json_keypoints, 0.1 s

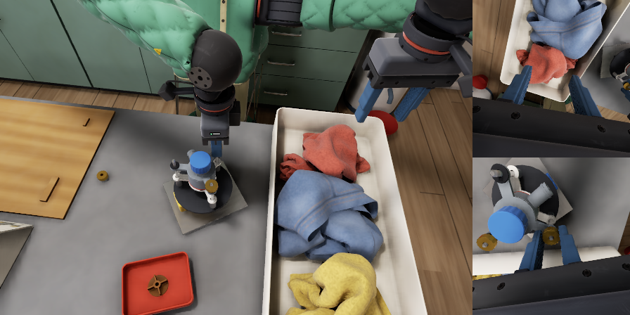R 636 106 982, 0 1 -100, -99 -15 0, 24. L 648 378 1132, -1 0 -100, 17 -99 0, 56. Base. Camera 1002 172 1470, -57 -4 -82, -11 99 3
{"right": {"points": [636.5, 105.6, 1101.6, 657.5, 109.5, 981.5, 614.4, 103.0, 981.7]}, "left": {"points": [648.9, 378.2, 1252.4, 654.8, 340.6, 1132.4, 641.7, 415.5, 1132.4]}, "base": [0.0, 0.0, 0.000]}

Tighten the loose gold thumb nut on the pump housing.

{"right": {"points": [637.0, 105.4, 1102.1, 664.8, 110.3, 981.9, 607.9, 101.5, 982.2]}, "left": {"points": [649.0, 378.4, 1252.2, 655.0, 340.8, 1132.2, 641.9, 415.7, 1132.2]}, "base": [0.0, -0.1, 0.000]}
